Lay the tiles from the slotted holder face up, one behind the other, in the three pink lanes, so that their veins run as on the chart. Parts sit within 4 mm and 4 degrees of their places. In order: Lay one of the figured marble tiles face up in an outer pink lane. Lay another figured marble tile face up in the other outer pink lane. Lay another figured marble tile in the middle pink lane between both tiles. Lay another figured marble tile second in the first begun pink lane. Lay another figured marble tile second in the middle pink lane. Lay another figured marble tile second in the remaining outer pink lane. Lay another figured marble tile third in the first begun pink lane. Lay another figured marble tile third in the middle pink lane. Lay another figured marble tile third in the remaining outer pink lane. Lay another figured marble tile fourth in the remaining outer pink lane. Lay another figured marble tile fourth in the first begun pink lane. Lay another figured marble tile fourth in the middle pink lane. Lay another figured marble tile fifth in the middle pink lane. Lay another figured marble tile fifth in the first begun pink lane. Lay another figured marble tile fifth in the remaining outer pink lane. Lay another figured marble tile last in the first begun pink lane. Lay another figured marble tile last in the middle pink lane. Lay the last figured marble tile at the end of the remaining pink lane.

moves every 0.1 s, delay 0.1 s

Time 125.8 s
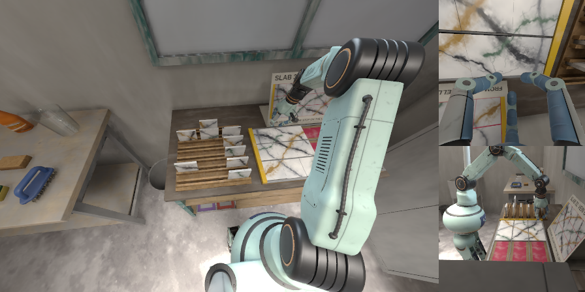C558 R569649382485599498413488547040t500472646i524514646m476514646e568538314 E494557

R434487502497522497500
R435487503497522497500
R435488503498522497500
R436489505498522497500
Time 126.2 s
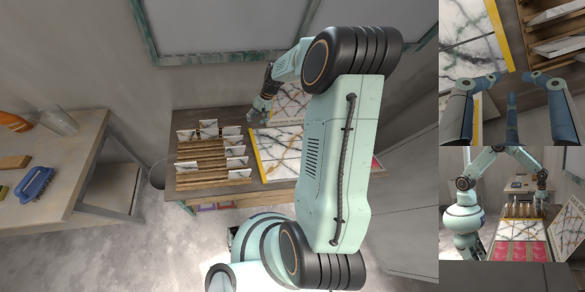C558 R544644383490599499429494570041t500471646i525514646m476514646e553534311 E494557

R437490506498522497500
R436491505499522497500
R436492503500522497500
R435494502499522497500
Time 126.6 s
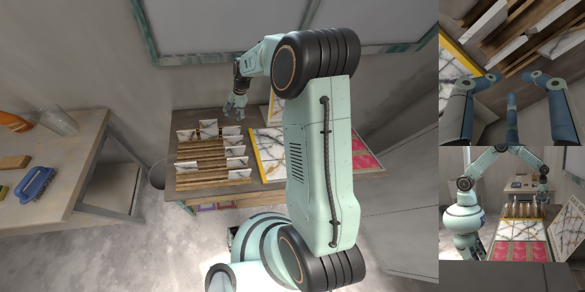C558 R516640385495600500456498590041t500471646i525514646m476514646e539536311 E494557

R435496503499522497500
R444499503500519498500
R456502503501515499500
R471503502501510499500
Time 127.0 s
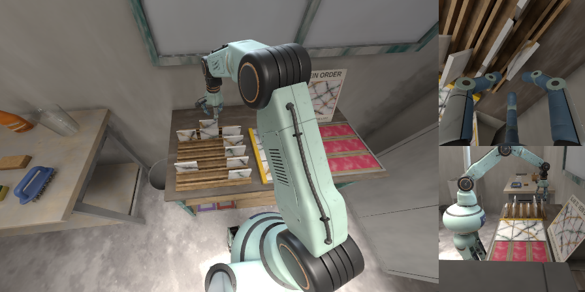C558 R490640386500600500485500599041t500471646i525514646m476514646e525544313 E494557

R485503501500506500500
R495502500
R499501500
R500500500
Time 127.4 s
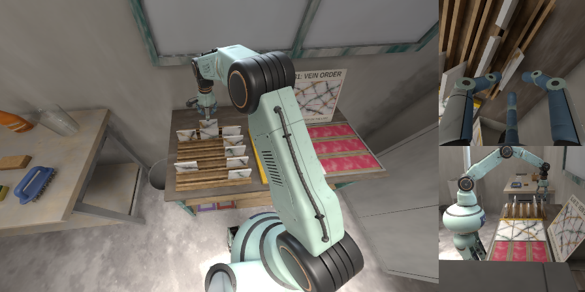C558 R487640386499600500489500599041t500471646i525514646m476514646e523546313 E494557

hold
R500501500
R500507500
R501514500
R501521500500500499500
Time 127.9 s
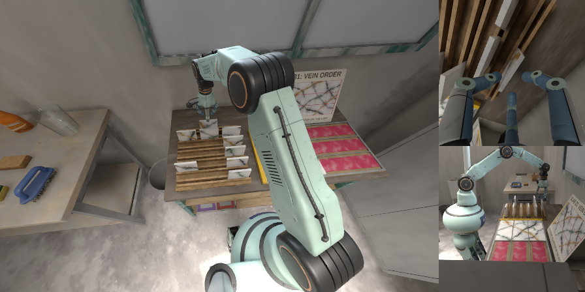C558 R487643386499600500488500599041t500471646i525514646m476514646e523547314 E494557

R501524500t500505500i495497500m505497500
R501519500t500511500i490494500m510494500
R501512500t500512500i490494500m510494500
Rt500512500i490494500m510494500
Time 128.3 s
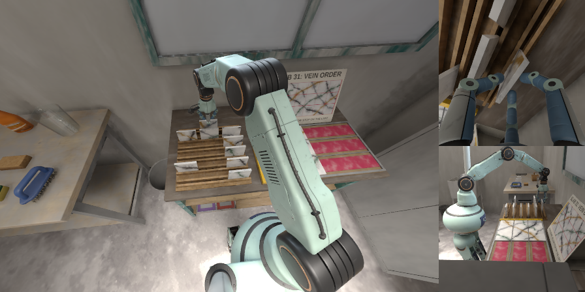C558 R488651386500600500488500599023t500481647i517510647m483510647e522550316 E494557

Rt500503499i496498498m504498498
Rt500509495i487492493m513492493
Rt500518490i479487485m522487485
Rt500523486i475485481m525484481
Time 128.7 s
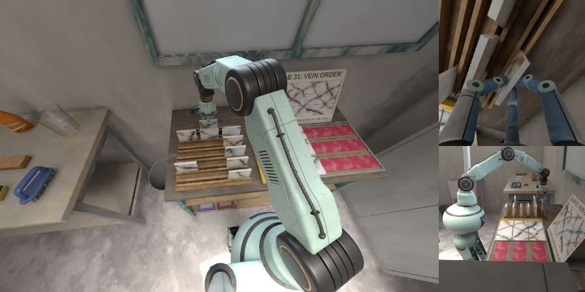C558 R488652386500600500488500599005t500485646i506506643m494506643e522550316 E494557

R500496500t500523486i483486486m517486486
R501491500t500524486m516485487
R500482500i481486484
R499472500m515485487
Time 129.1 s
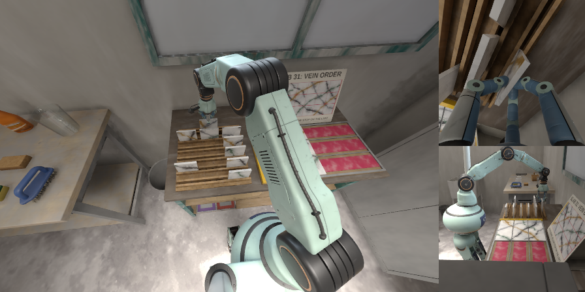C558 R488646386500600500488500599004t500486645i506506642m495506643e522549315 E494557

R499460501
R500453501
R500452500i481486484m514484487
R500457498
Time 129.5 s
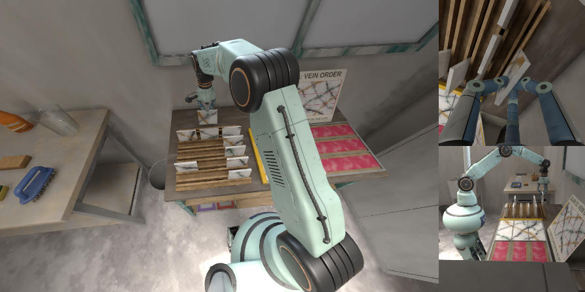C558 R488629386500600500488500599004t500486645i505506642m494506643e524542311 E494557

R500470499t500524485m514483487
R500482500t501523486m520486484
R500492500m520486483
R500497500
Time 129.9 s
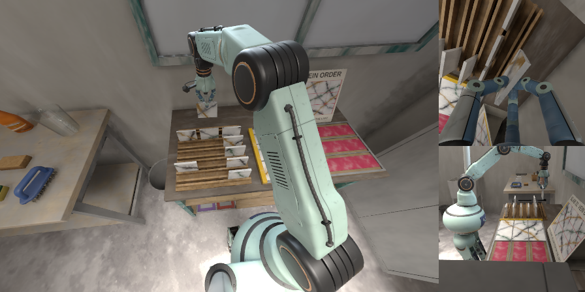C558 R488620386500600500488500599004t500486645i505506642m495506643e525540309 E494557

hold
hold
B500498500
B502493500
B504485501
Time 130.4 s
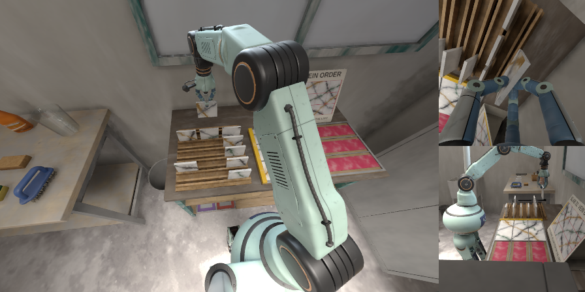C558 R488620386500600500488500599004t500486645i505506642m495506643e525540310 E494557

B505478501
B506472501
B507469501
B507469501
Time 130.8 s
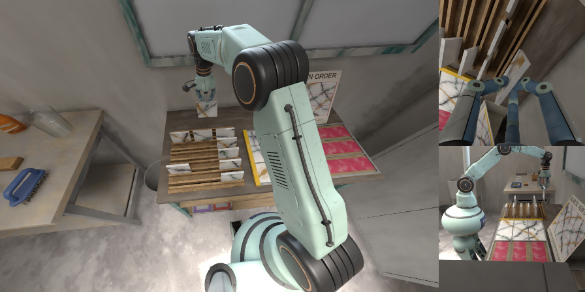C558 R488620386500600500488500599004t500486645i505506642m495506643e523540309 E494557

B506472501
B506476501
B504482501
B502489501
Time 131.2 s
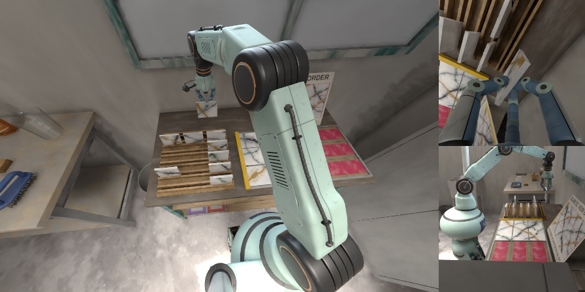C558 R488620386500600500488500599004t500486645i505506642m495506643e524540309 E494557

hold
hold
hold
hold
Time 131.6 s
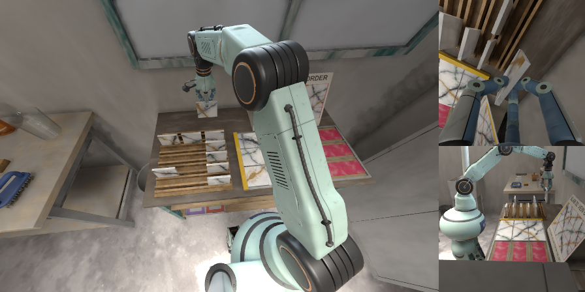C558 R488620386500600500488500599004t500486645i505506642m495506643e525540310 E494557

hold
hold
hold
R506500499500502500500
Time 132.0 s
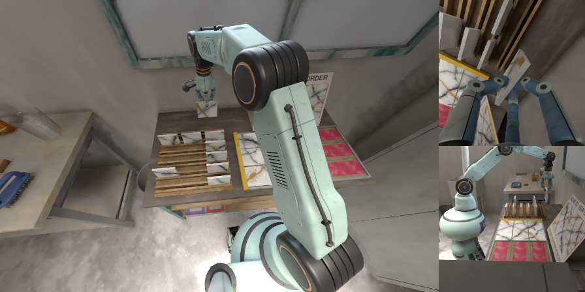C558 R488620386500600500488500599004t500486645i505506642m495506643e525540309 E494557

R516501498500506501500
R529502497500510502500
R542503497500514502500
R552506496499518503500
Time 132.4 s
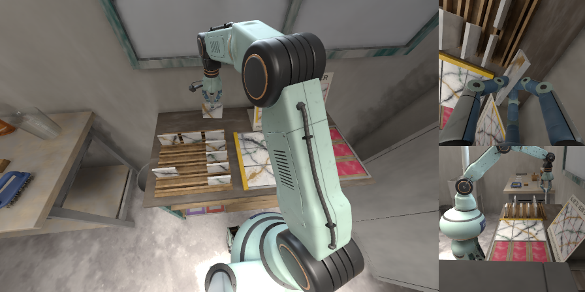C558 R502622385497600500506500600004t500486645i505506642m495506643e532535307 E494557

R559508495498521504500
R562509494498522503500
R563508493498522503500
R562507493498521503500
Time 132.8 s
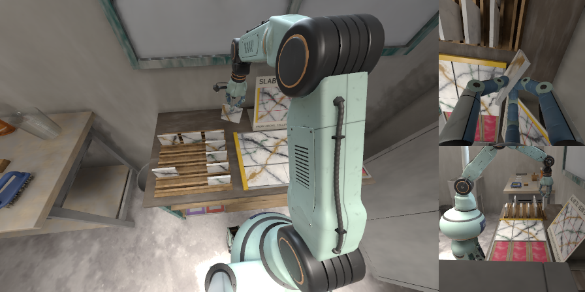C558 R530626382491600499539504592004t500486645i505506642m495506643e545529305 E494557

R563507493498522503500
R561508494497522503500
R562509494496522503500
R560509493496521503500
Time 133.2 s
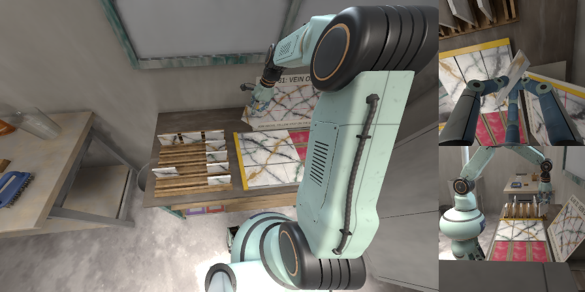C558 R553630380486599498563510577004t500486645i505506642m495506643e558527304 E494557

R560510492496521503500
R560510493496521502500
R561510494496521502500
R562509493496522503500
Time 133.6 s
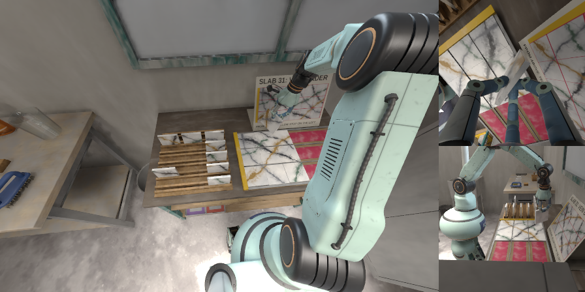C558 R583635377480598498586519548004t500486645i505506642m495506643e571530306 E494557

R562508494495521503500
R559510494495520502500
R554513494495519502500
R543514495496515502500
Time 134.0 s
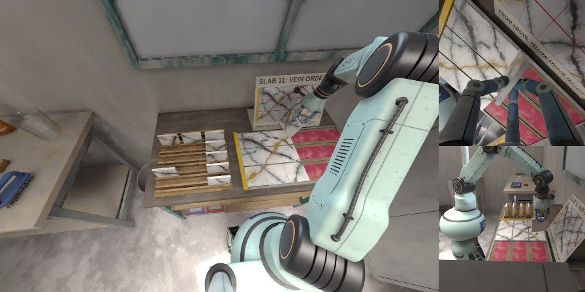C558 R606639375476597497594524522004t500486645i505506642m495506643e586538308 E494557

R531514497497511501500
R517512499499506500500
R507509499
R502504499500501499500
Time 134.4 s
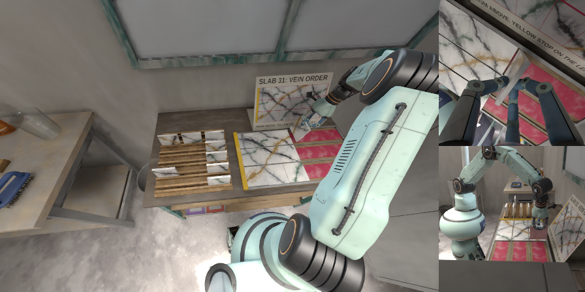C558 R614645374474597497596526511004t500486645i505506642m495506643e591543310 E494557

hold
R500499500500500500500
hold
R500500500
R499503498504499503500
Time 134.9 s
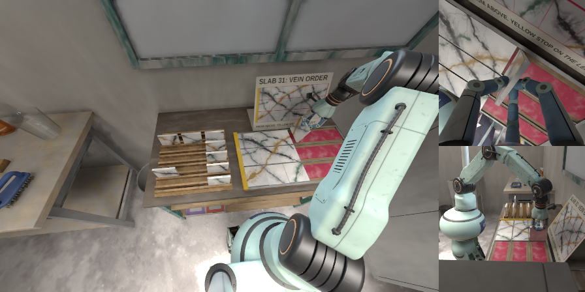C558 R615645374474597498596526511004t500486645i505506642m495506643e592543310 E494557

R498507496507499505500
R499507496506500503500
R499507496503500501500
R499505496
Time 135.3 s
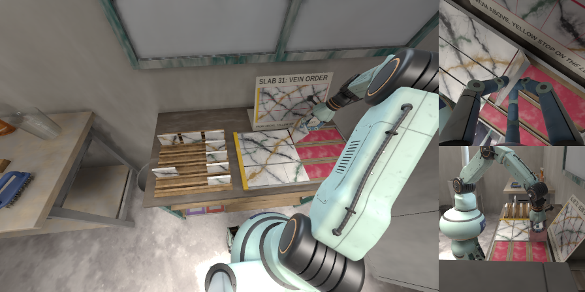C558 R614649372470595504595529514004t500486645i505506642m495506643e593542308 E494557

R499503496499500500500
R499503500495500500500
R499505505492500500500t500517491i485489489m515488488
R501504505494500503500t500506498i495496497m506496497
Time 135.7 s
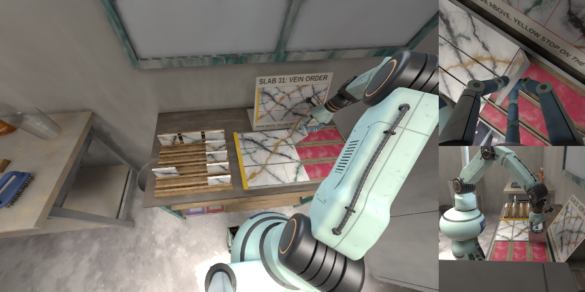C558 R614651373470595497595530511004t500486646i505506642m495506643e593545310 E494557

R505503502497500507500t500499500i501500500m499501500
R509504500499500511500t500497500i503502500m497502500
R511505501499500513500t500496499i504502500m496502500
R511504502t500482500i516508502m483508502
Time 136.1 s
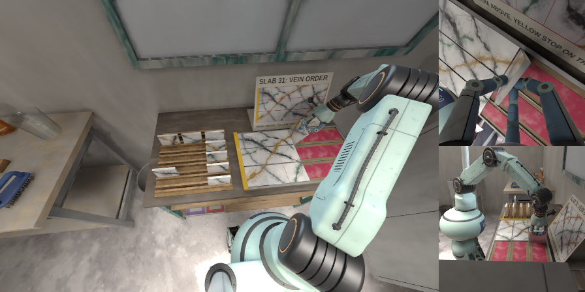C558 R617652373456589495589545510013t500481646i509509643m491509643e600555313 E494557

R509504502t500479500i524511503m477510503
R509505503500500499500t500484501i524510503m479509503
R511508503500500498500i520508501
R512512502500500498500i514505500m493503500
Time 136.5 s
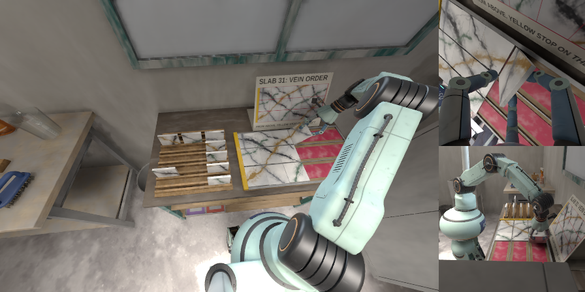C558 R622655375457590495589544510060t500463647i535520646m469519647e603560314 E494557

R510516501500500498500i509503500m495501500
R506519501i502500501
R504519501i497498501m497500500
R503517501i495497501
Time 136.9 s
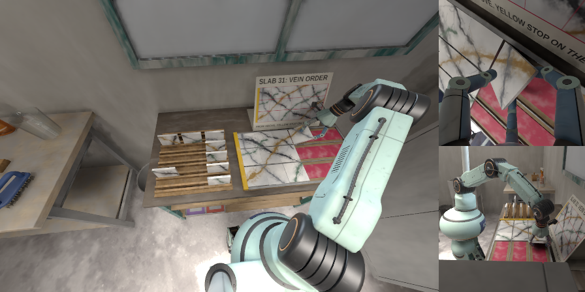C558 R624662375458590495590543510066t500462647i540522647m466520647e605566316 E494557

R503513501i494497500m499499500
R504509501i495497500m500499500
R505505500i495497499m501498500
R506502500i496497499
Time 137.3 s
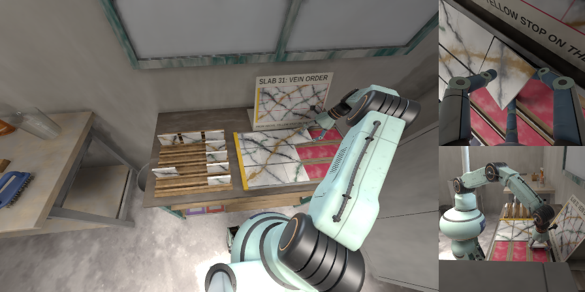C558 R627667375458591495590542510062t500462647i534520647m465519647e606570316 E494557

R506500501m502498500
R507499501i498498500
R507499501i498498500
R506500500i499499500m501500500
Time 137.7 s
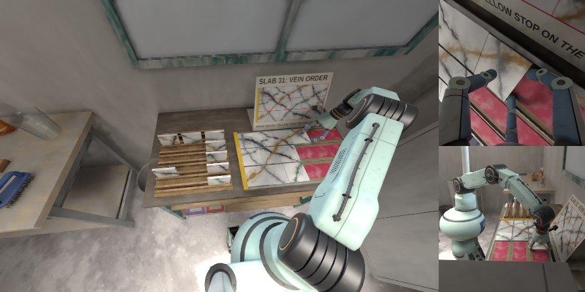C558 R629666376458591495590542510059t500462647i531518646m467518647e608573316 E494557

R505500500i501501500
R501500500
R497500499
R494500499
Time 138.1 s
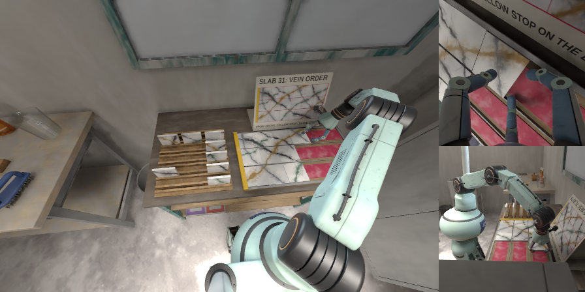C558 R629666376458591495590542510059t500462647i532519646m467519647e608573316 E494557

R494500499
R495500500
R496500500
hold
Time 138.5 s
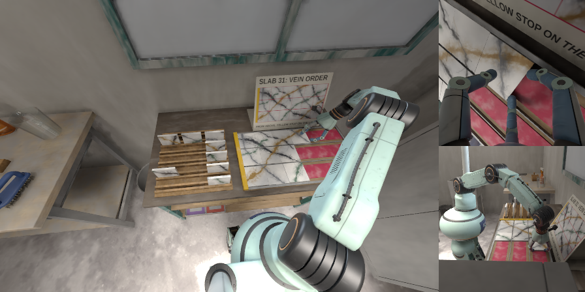C558 R628666375458591495590542510060t500462647i532520646m467520647e607571316 E494557

Ri501499500
R499500500
hold
R499499500i501498500
R502494500m500498500
R504488501t500504500i498496500m503497500
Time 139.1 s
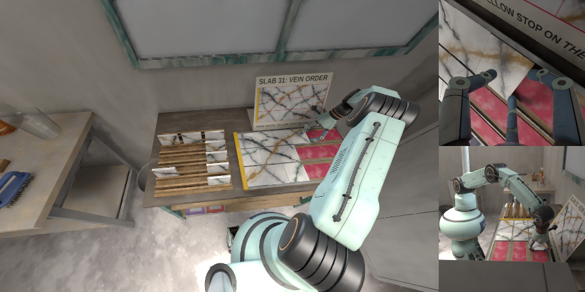C558 R628664375458591495590542510060t500462647i533519647m467519647e607570316 E494557

R502487500t500506499i494496499m506496499
R495490498501499500500t500512497i486493496m514492496
R483489495502496499500t500505500i496499500m504498500
R470486491503494498500t500502500i498499500m502499500
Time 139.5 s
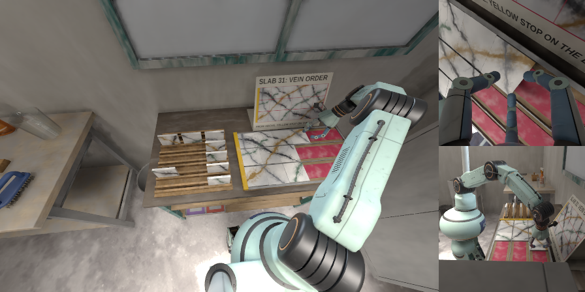C558 R625660374459591495590542513039t500472645i524514644m477513645e605564315 E494557

R456483487504491497500t500507499i492495498m508496498
R445483483505488497500t500502500i498499500m502499500
R439484480506486497500t500507498i492495497m509495497
R438486479506486497500t500496501i504503502m495503502
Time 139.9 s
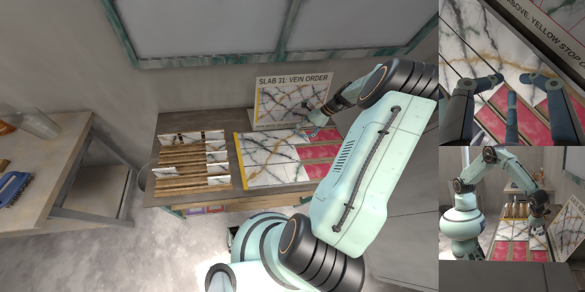C558 R600653366465593497587534534029t500476645i519511644m481511644e590543310 E494557

R435486478505485497500
R435486479505485497500t500495502
R435486479505485497500
R437486480504486497500
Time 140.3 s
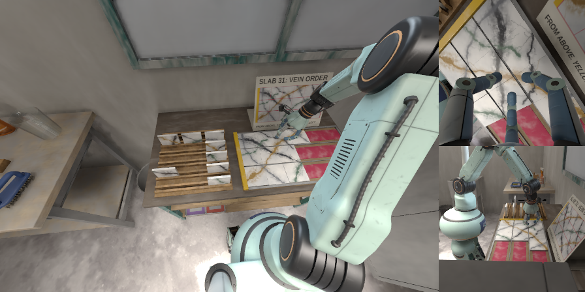C558 R575647358470595497580527553041t500471647i524514646m475514646e573527301 E494557

R437486480504486496500
R437487480504485497500
R436488479504485497500
R437490478503485497500
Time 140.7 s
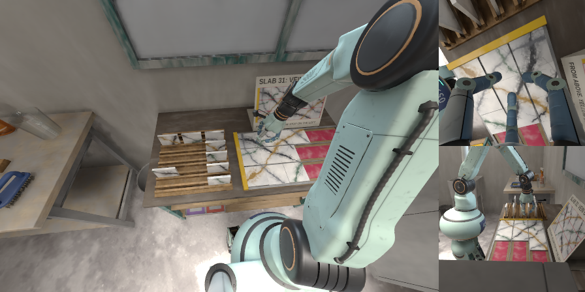C558 R547642348477597498568518571041t500471647i524514646m475514646e558517291 E494557

R436492479503485497500
R435494481503485497500
R435496481503485497500
R436498481503485497500
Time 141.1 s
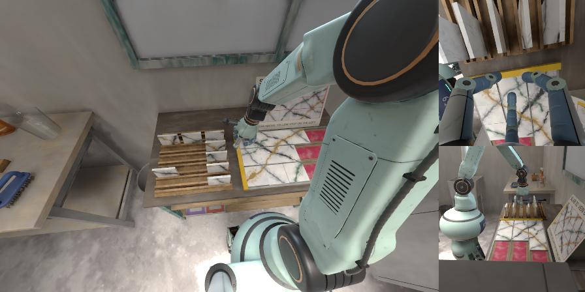C558 R519639339483599498551510586041t500471647i524514646m475514646e546514283 E494557

R437499481502485497500
R437499481502485497500
R434500481502484497500
R433501481502485497500
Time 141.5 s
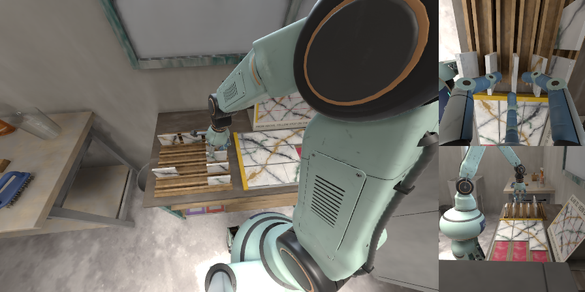C558 R487639329490600499526503596041t500471647i524514646m475514646e533515280 E494557

R434502481501485497500
R434502480501485497500
R435502479501484497500
R438502480501485497500
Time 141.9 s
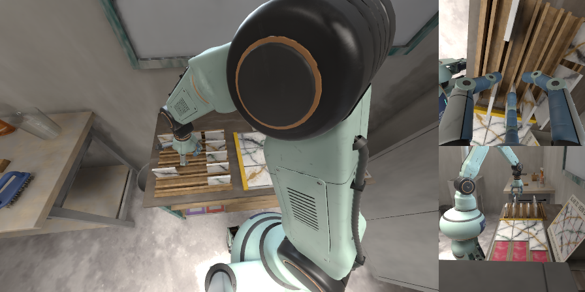C558 R459640320496600500503500600041t500471647i524514646m475514646e518521280 E494557

R446503483501487497500
R457503487500490498500
R472503492500493499500
R485503496500496500500
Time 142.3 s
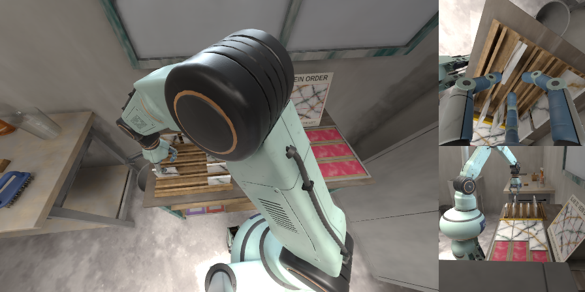C558 R443641314500600500490500599041t500471647i524514646m475514646e505528279 E494557

R494502498
hold
hold
hold
R500506500
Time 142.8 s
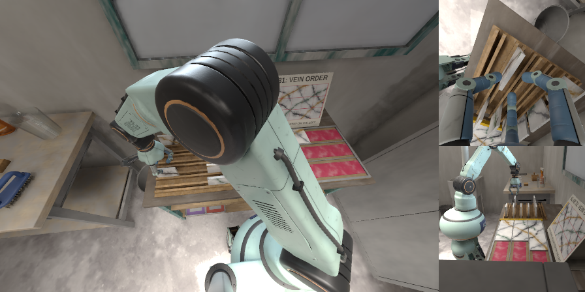C558 R442641314500600500489500599041t500471647i524514646m475514646e504528279 E494557

R500513499
R499520499
R499522500t500506500i496497501m504497501
R500517500t500512500i491494501m510494501
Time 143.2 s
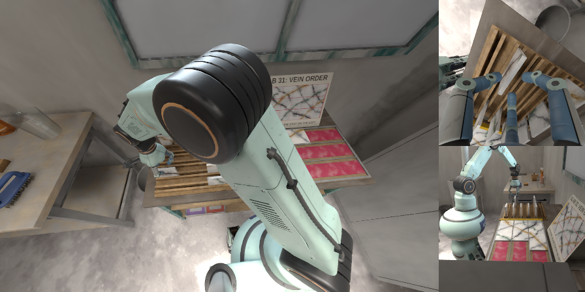C558 R442648314500600500489500599041t500471647i524514646m475514646e501532281 E494557

R500509500t500512500i490494500m510494500
R500503500t500513500i489493500m512493500
Rt500504499i495497498m506497498
Rt500511495i486492492m515492492
